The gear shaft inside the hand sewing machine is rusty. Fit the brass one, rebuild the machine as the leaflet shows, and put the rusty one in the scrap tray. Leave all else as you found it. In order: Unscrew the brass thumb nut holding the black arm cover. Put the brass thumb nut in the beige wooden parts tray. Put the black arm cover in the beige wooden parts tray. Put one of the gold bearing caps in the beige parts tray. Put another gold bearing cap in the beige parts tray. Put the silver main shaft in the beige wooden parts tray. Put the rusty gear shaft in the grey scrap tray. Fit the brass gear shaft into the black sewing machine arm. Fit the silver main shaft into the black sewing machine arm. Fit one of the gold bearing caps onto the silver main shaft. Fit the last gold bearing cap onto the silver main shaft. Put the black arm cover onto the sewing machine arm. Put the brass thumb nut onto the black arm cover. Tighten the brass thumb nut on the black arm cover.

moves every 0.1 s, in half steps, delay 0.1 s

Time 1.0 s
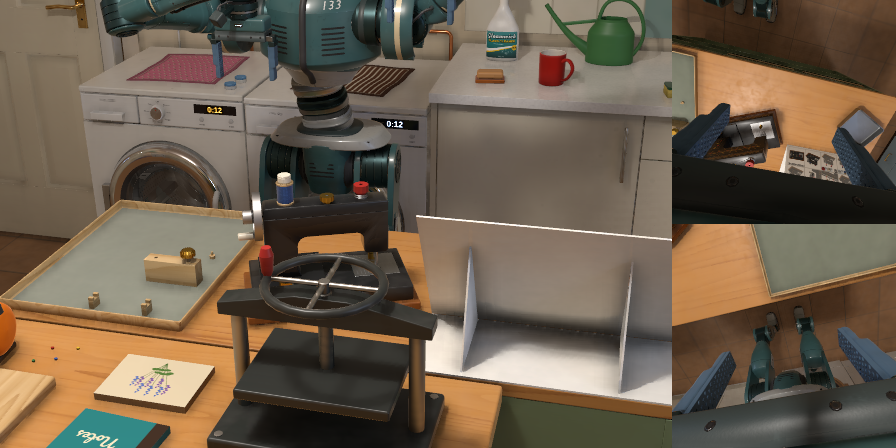C524 R447636744498600498405498530110e379606769 L538606725500600499596500471110e592569773

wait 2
L498500498499496504500
L493500495500490512500
L489498490501484522500e513512508
L487496488500476528500
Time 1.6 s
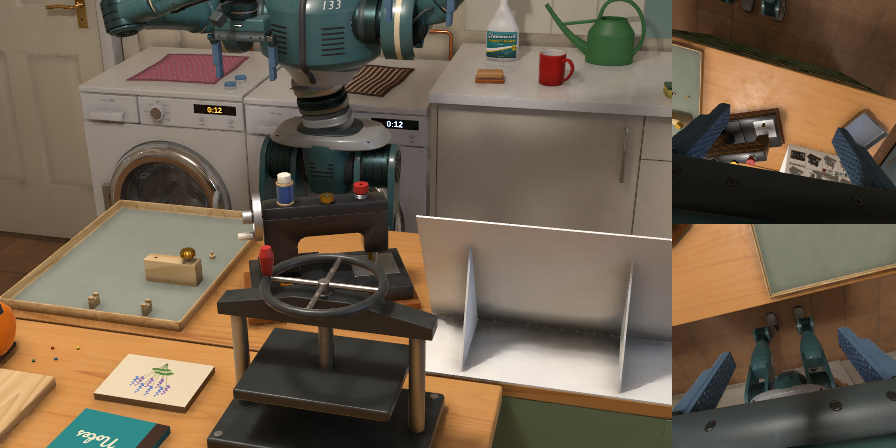C524 R447636744498600498405498530110e379606769 L537606725496600499596504474110e592570773

L482492483501470536500e523520511
L479486477504464545500e527524512
L478478469507458553500e528532514
L479468461512450562500e530540514
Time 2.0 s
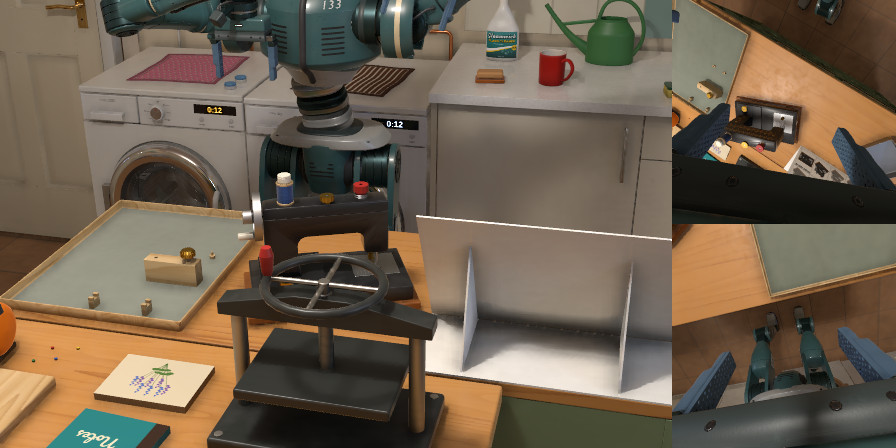C524 R447635744498600498405498530110e379606769 L533604721465594496594535499110e597574775

L482456453517446569500e533546512
L489444444522442576500e535550511
L501434434527440584500e535556509
L519426422536440592500e534564505
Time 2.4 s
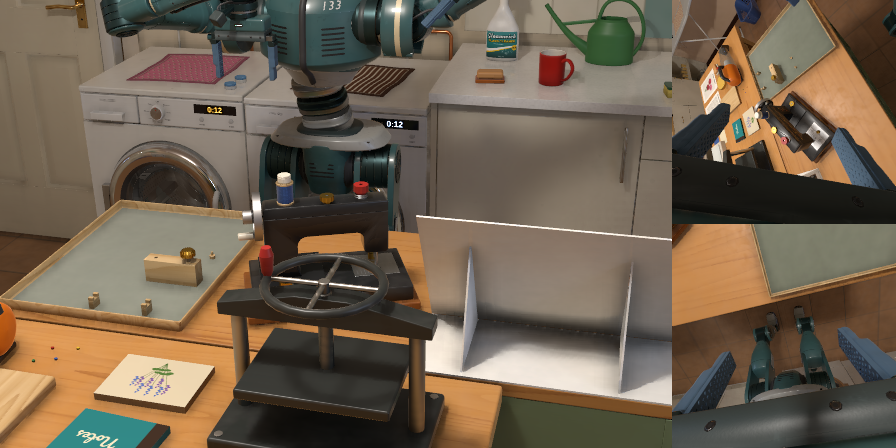C524 R447635744498600498405498530110e379606769 L529593710426565484555573540110e604583778

L538424410545440599500e528570500
L560426399553444604500
L581436390560448609500e520576487
L601456380567454614500
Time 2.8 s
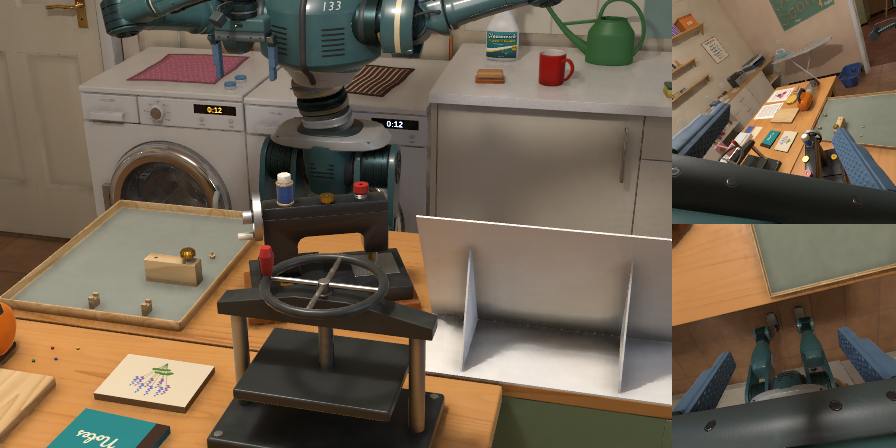C524 R447636744498600498405498530110e379606769 L538577690409510460475562574110e610598778

L616484372573458619500
L623516367575464621500
L621548365576470623500
L615578368575472621500e488568456
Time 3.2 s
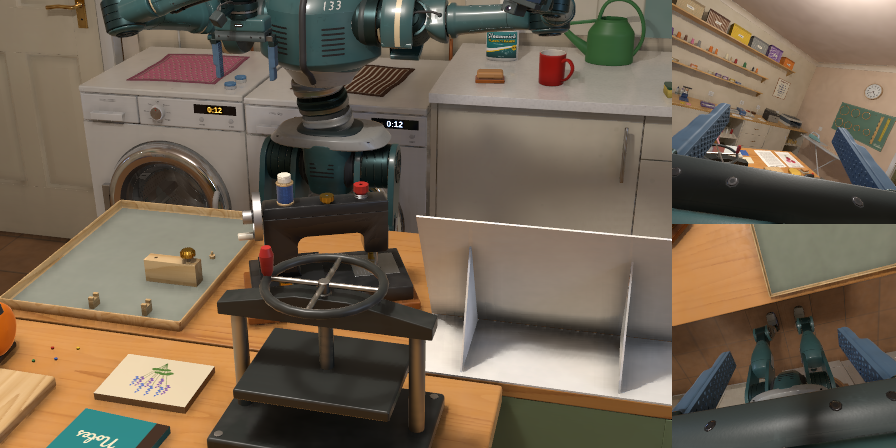C524 R447635744498600498405498530110e379606769 L563574662436470429434473570110e612613773

L601600376571472616500
L588614389568472610500
L573620405563472603500
L561620423560470593500
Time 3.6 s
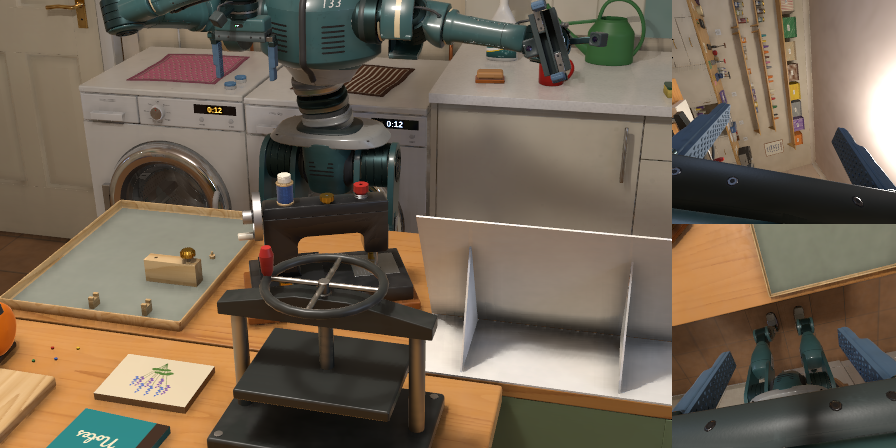C524 R447636744498600498405498530110e379605769 L584596636479478405481405526110e608626763

L550618442557468584500
L542612459554466576500e470520456
L534604474552468565500
L526594489551470557500
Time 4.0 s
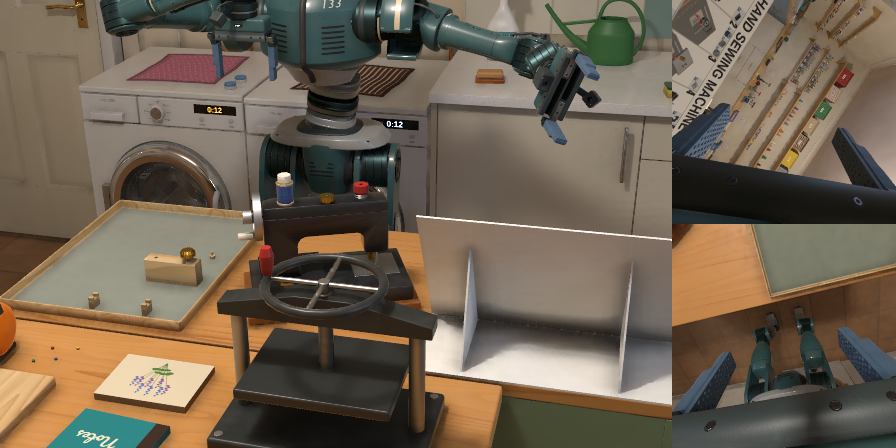C524 R447636744498600498405498530110e379605769 L595622624505515401539409488110e602632753

L516588504550474551500e476500469
L506580515547478545500
L499570522543482538500
L493560525542484534500
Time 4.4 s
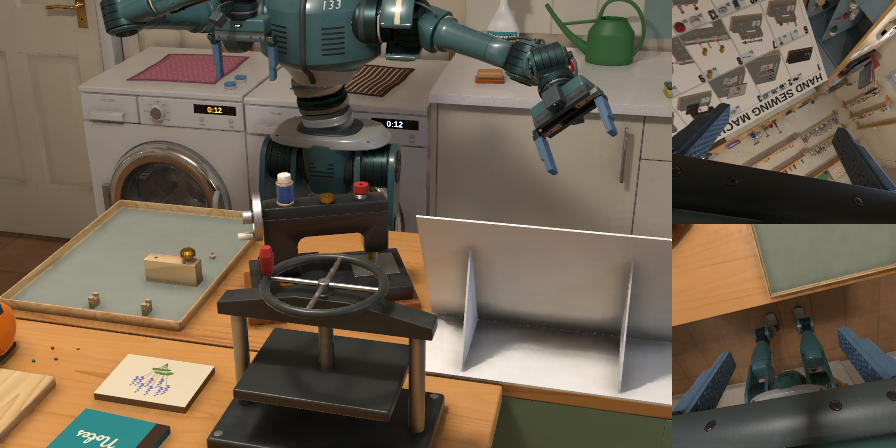C524 R447635744498600498405498530110e379606769 L598641626509551415572437470110e596632746

L488550529538488531500
L484542530535492527500
L484534530531494522500
L480526528528496520500
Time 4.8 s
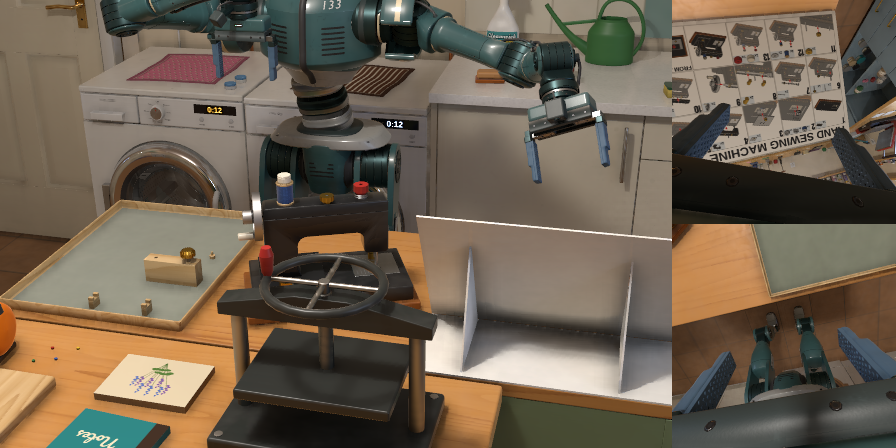C524 R447635744498600498405498530110e379606769 L595651632502574433586464463110e592632741

L483520524522498517500
L485514518517500512500
L490508515513500508500
L493504509509500505500
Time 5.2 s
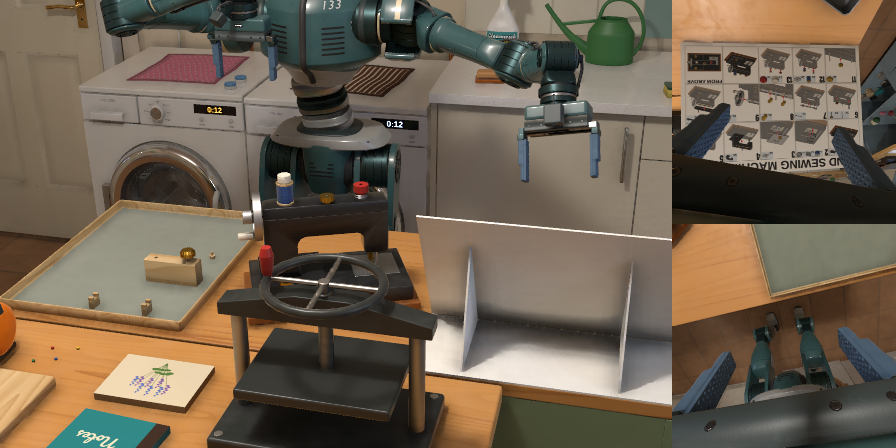C524 R447636744498600498405498530110e379606769 L592656637494583444589480460110e590631739

L497504506
hold
hold
hold
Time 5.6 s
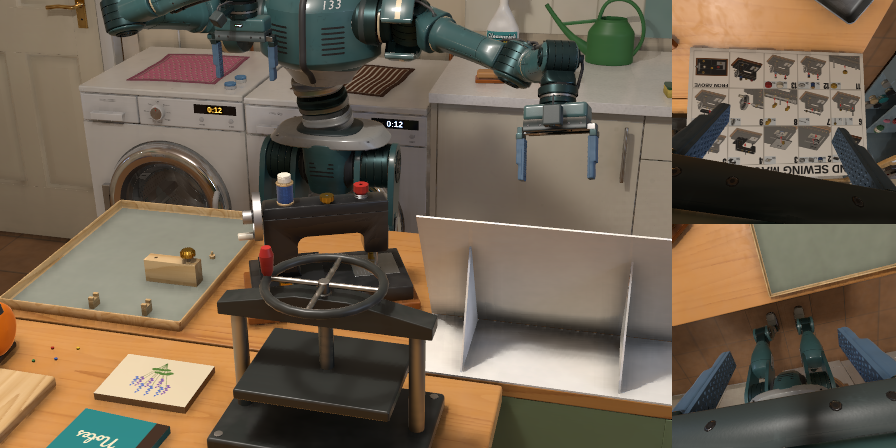C524 R447636744498600498405498530110e379606769 L591656638492584447590483459110e590631739

hold
B501501501
B503502502
L500500498 B504503502
B505503503
B506504504
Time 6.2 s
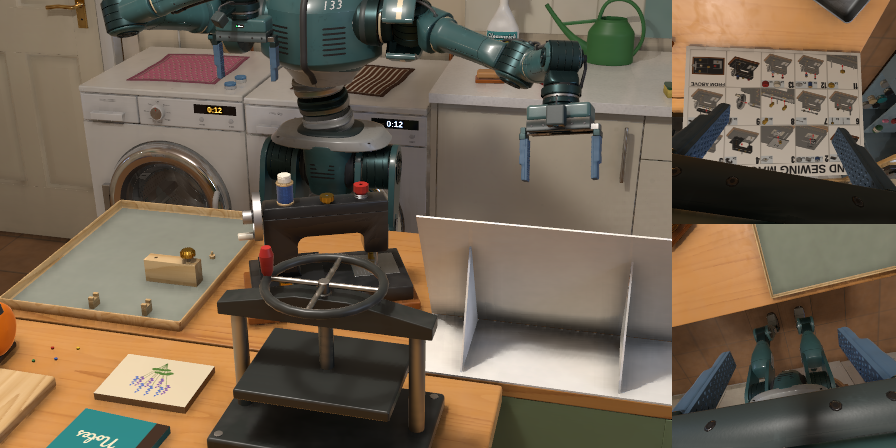C524 R448636743498600498404498529110e380606767 L592656637493584447590483460110e590631738

B507504505
B508505505
B509505505
B509505505
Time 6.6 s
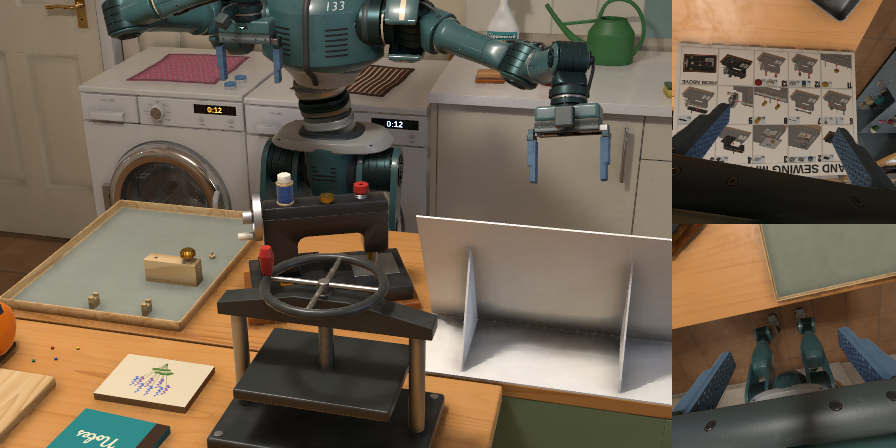C524 R450636739498600498404498528110e382606762 L596656635493584447591483461110e592631736

B509505505
B508506505
B508505505
B508505505
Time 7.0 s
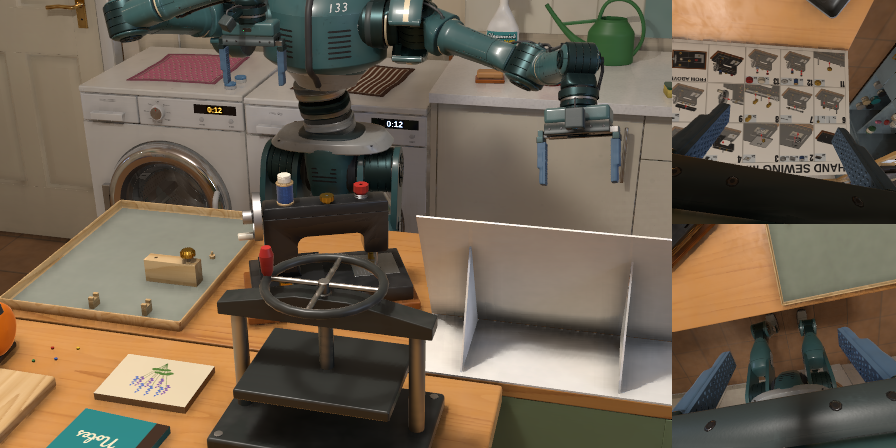C524 R453636734498600498404498526110e384606756 L600656632494584447591483463110e595631733

B507504504
B506504504
B505503503
B504503503
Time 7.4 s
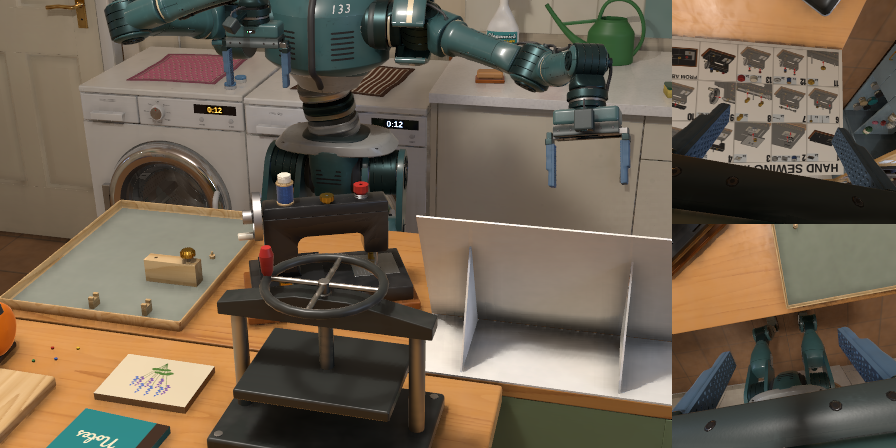C524 R455636730498600498403498525110e386606752 L603656630495584447592483464110e597631731

B503502502
hold
hold
hold
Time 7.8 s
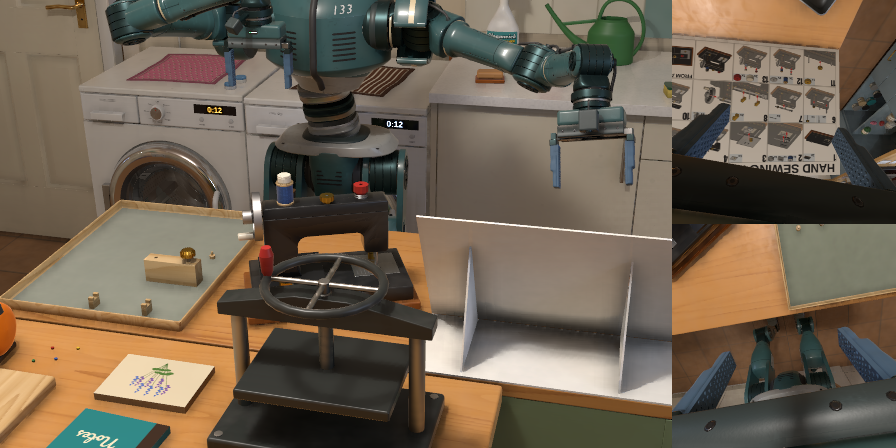C524 R455636729498600498403498525110e387606749 L605656630495584447592483464110e598631730

hold
hold
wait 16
B500505500
B500513500
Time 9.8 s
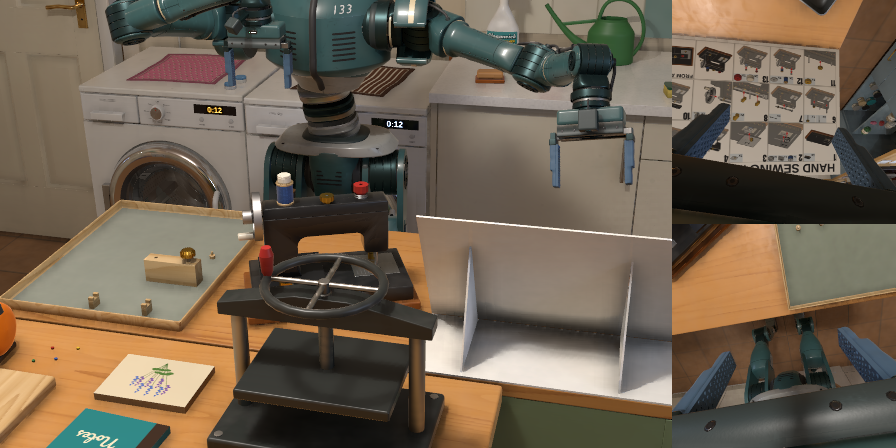C524 R455636729498600498403498525110e387606750 L605656630495584447592483464110e598631730

B500521500
B500527500
B500530500
B500529500
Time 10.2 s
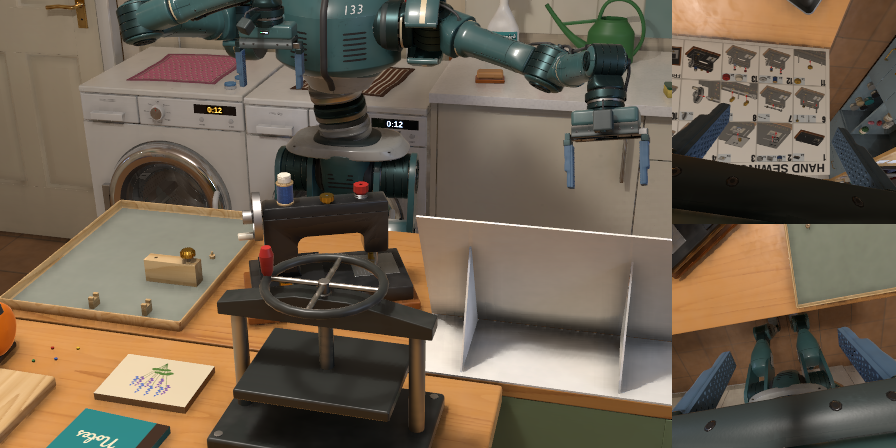C524 R463636727498600498403498525110e394606748 L612656628495584447592483464110e606631728

B500526500
B500520500
B500512500
B500504503
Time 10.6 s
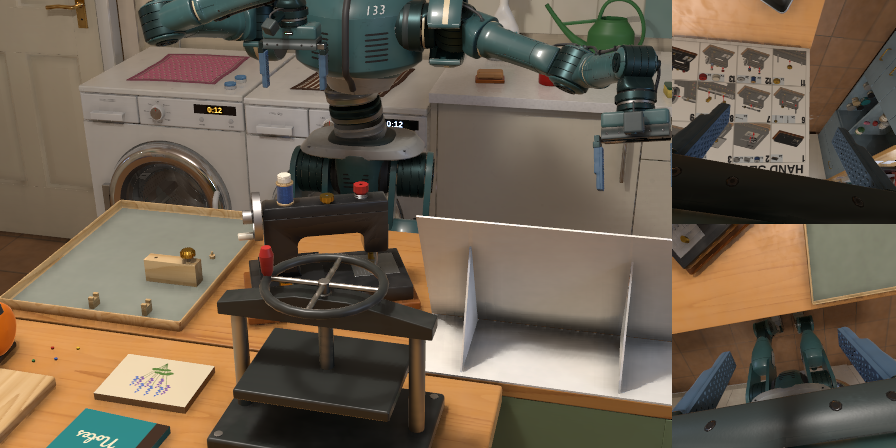C524 R473636724498600498403498525110e405606745 L623656625495584447592483464110e617631726

B500499511
B500498524
B500500538
B500501551
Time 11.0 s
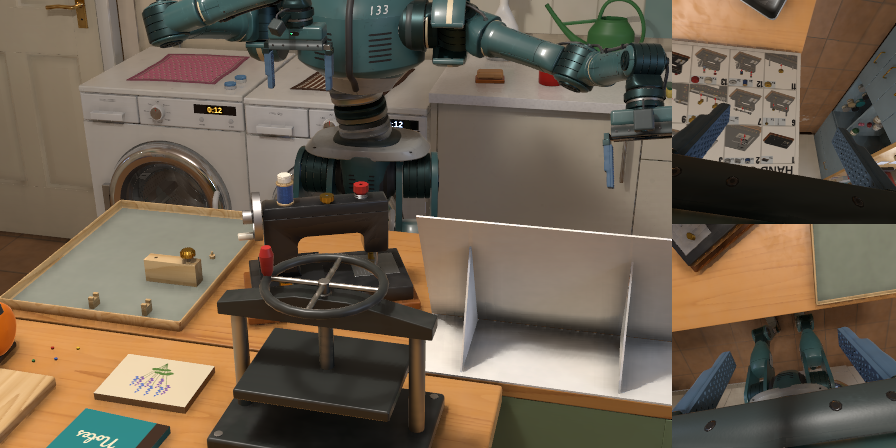C524 R477636723498600498402499521110e408606741 L630656629497584446593483467110e620631729

B500501561
B500500568
B500500572
B500500574
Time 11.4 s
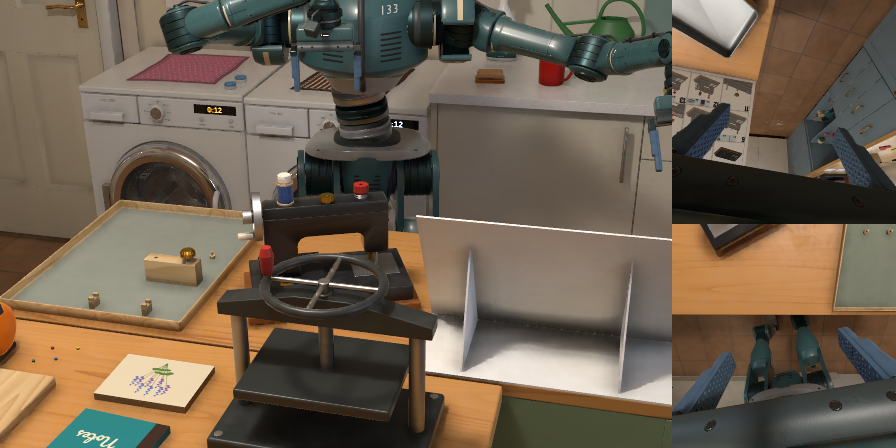C524 R493636719498600498400498504110e421606725 L659656653506584447597483484110e632631750

B500500573
B500500567
B500500560
B500500550
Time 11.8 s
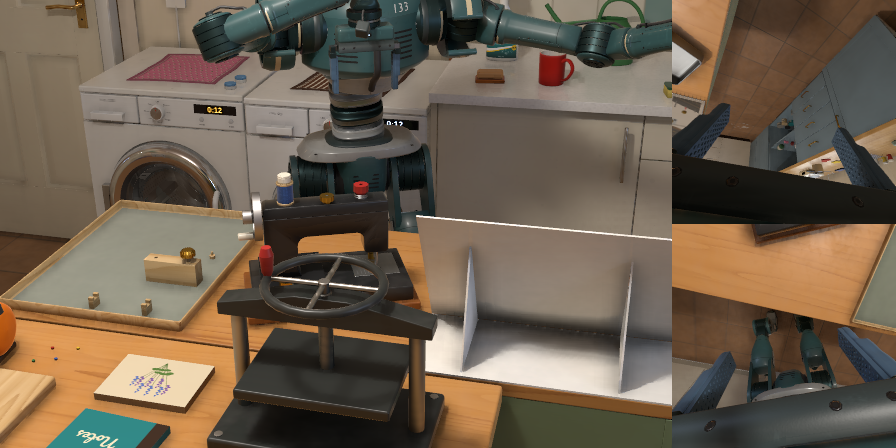C524 R510636717499600497401498485110e440606707 L686656684516584449598483503110e641631777

B500500537
B500500524
hold
hold
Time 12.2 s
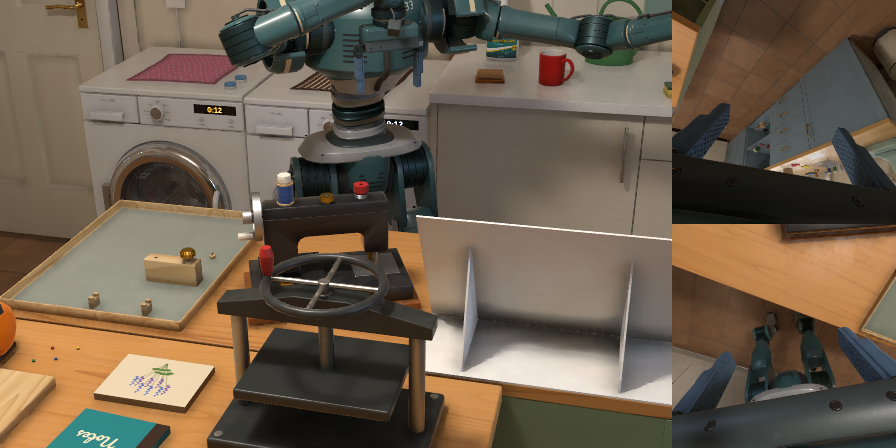C524 R522635718499600497404498471110e452606700 L701656710523584451597483517110e643631793

hold
hold
hold
R490504487500502500500e481492504
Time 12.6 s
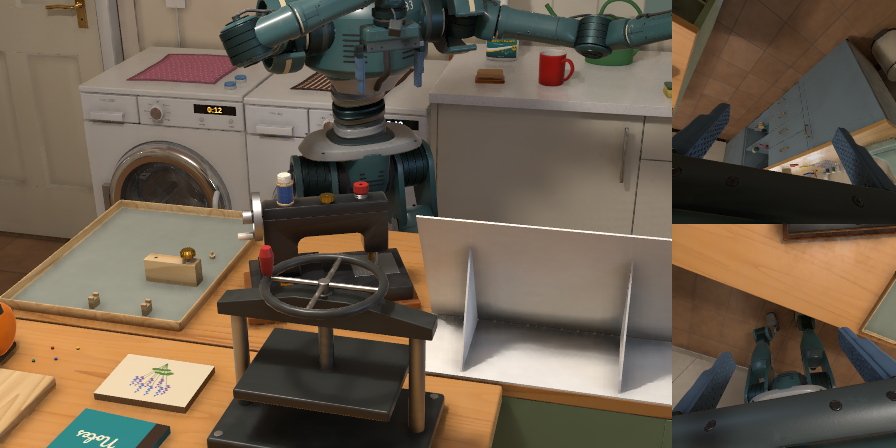C524 R522636718499600497404498471110e453606700 L701656710524584452597483517110e643631793

R476508471500506500500e460484509
R462512455500508500500e442478514
R453512443500510500500e433476519
R448512437500512500500e435484520
